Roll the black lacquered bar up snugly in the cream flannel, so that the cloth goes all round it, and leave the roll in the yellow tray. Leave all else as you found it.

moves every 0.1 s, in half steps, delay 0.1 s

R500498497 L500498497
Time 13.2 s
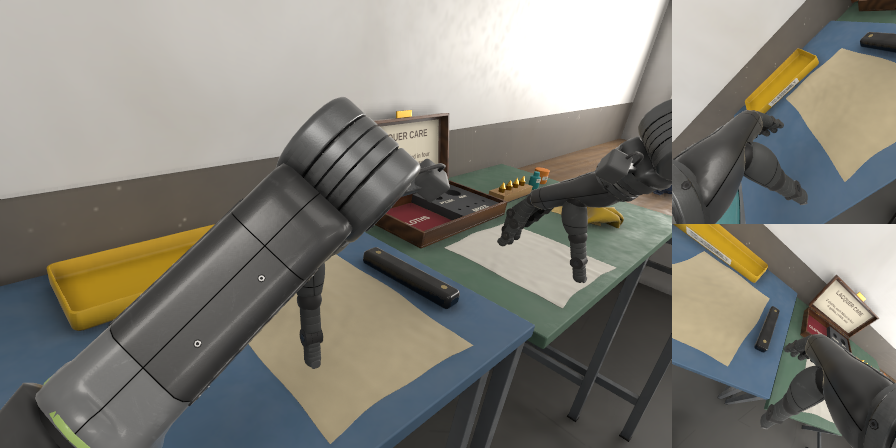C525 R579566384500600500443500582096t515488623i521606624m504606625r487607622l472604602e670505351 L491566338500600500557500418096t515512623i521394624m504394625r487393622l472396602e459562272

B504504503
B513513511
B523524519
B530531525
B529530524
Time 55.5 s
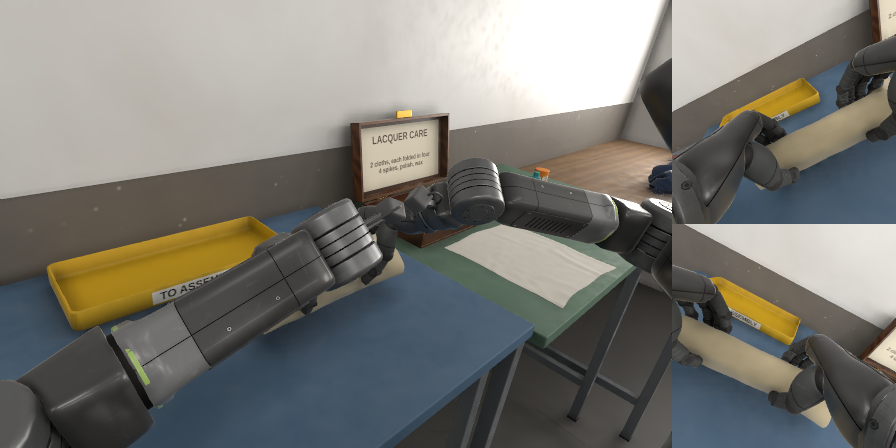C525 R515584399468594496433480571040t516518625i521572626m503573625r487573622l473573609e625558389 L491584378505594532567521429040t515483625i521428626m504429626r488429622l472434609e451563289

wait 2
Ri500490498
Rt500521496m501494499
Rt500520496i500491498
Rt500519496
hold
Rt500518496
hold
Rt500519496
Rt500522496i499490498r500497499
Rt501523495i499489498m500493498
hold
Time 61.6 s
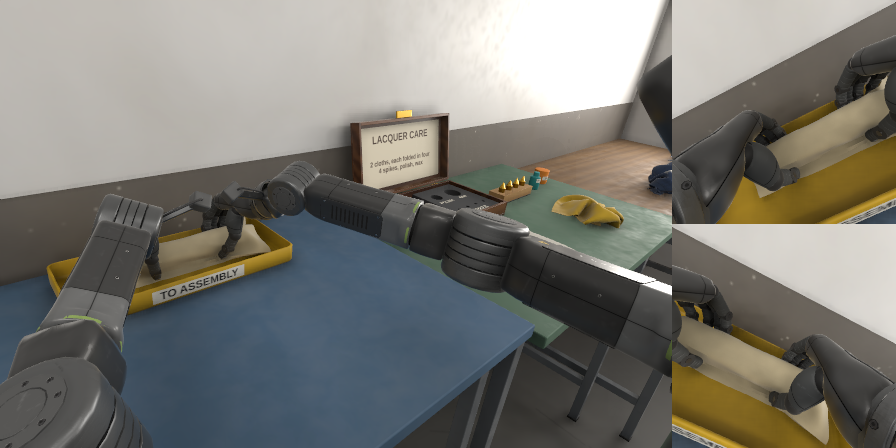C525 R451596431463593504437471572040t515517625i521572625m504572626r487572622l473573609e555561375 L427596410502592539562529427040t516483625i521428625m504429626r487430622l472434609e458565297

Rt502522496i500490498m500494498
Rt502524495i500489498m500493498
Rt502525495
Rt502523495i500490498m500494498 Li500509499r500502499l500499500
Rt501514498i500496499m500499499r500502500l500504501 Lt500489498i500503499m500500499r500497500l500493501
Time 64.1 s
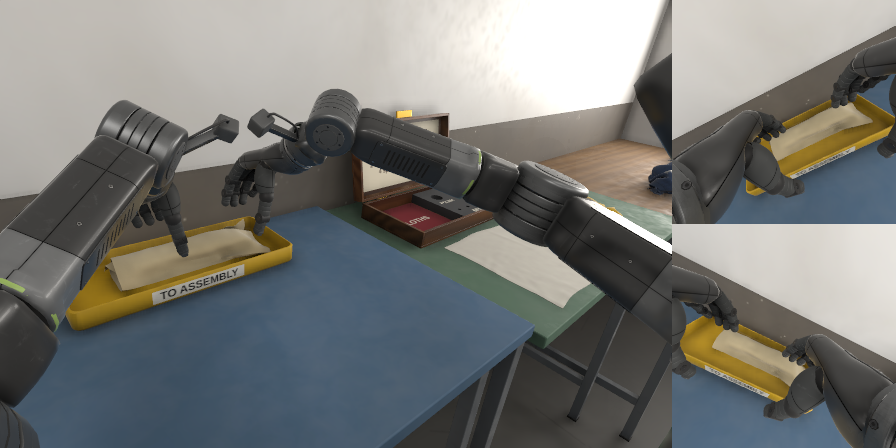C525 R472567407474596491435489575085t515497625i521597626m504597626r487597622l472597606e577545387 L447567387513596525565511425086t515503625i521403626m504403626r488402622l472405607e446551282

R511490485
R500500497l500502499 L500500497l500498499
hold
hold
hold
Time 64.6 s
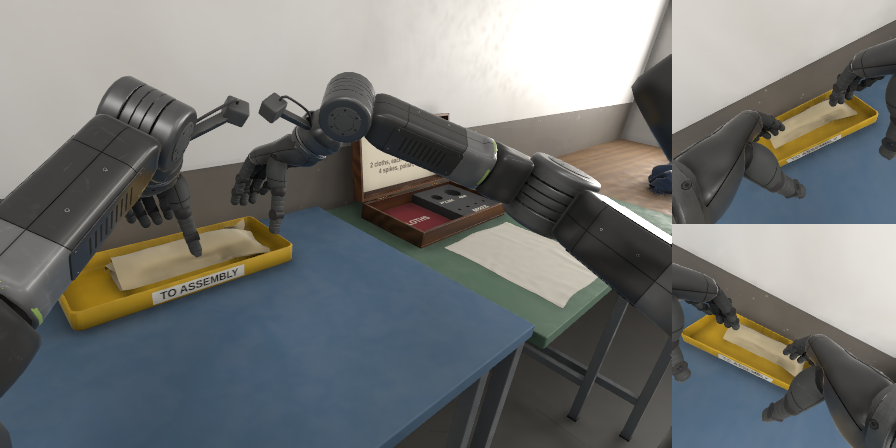C525 R474566404476596488434493575090t515494625i521599626m504599626r487600622l472599605e578544387 L450565384516596522565507424090t515506624i521401626m504401626r488400622l472402605e446550281

L503496498
R503496498 L503496498
L504496499
hold
L503496498
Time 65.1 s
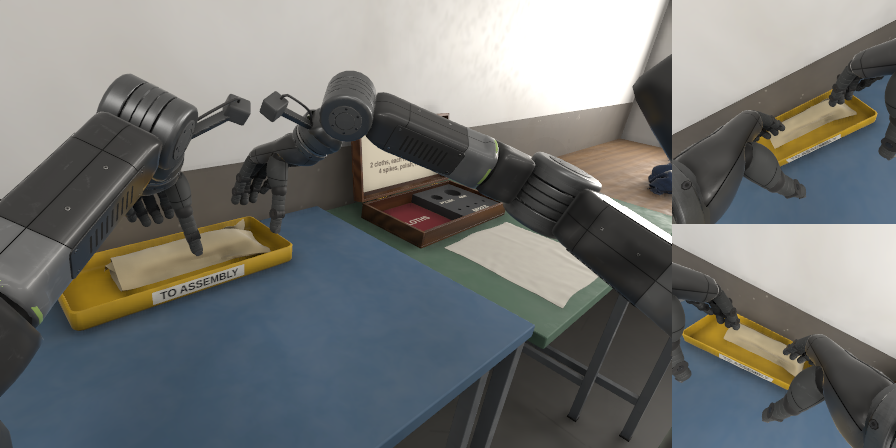C525 R475565403476596488434493575090t515494625i521599626m504599626r487600622l472599605e578544387 L451565384516596522565507424090t515506624i521401626m504401626r488400622l472402605e446550281

hold
hold
hold
hold
hold
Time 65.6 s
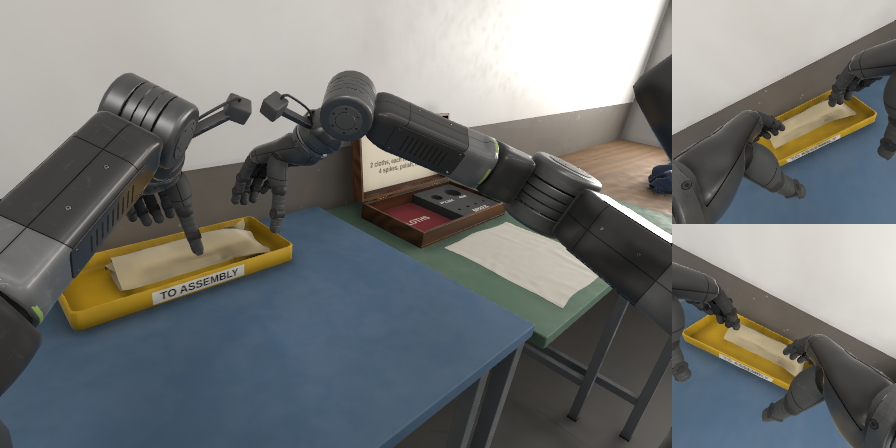C525 R475565403476596488434493575090t515494625i521599626m504599626r487600622l472599605e578544387 L451565383516596522565507424090t515506624i521401626m504401626r488400622l472402605e446550281

hold
hold
hold
hold
hold
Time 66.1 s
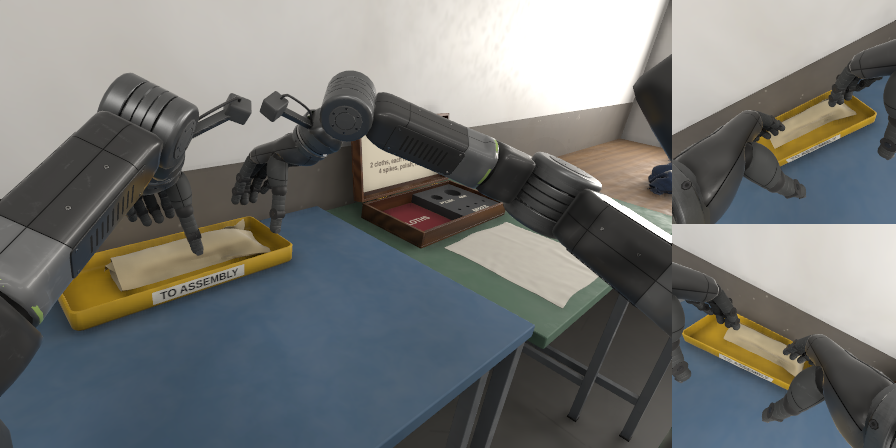C525 R475565403476596488434493575090t515494625i521599626m504599626r487600622l472599605e578544387 L451565383516596522565507424090t515506624i521401626m504401626r488400622l472402605e446550281

done
